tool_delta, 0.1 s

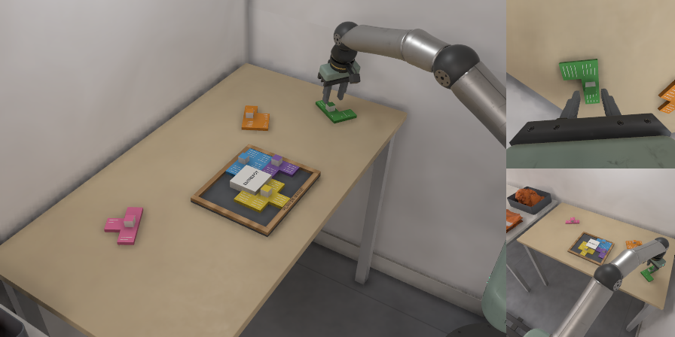R 236 904 1449, -8 98 18, -92 0 -39, 40. Base. Camera 965, 0 63 78, 100 1 0

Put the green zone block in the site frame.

R500500513 B500500500
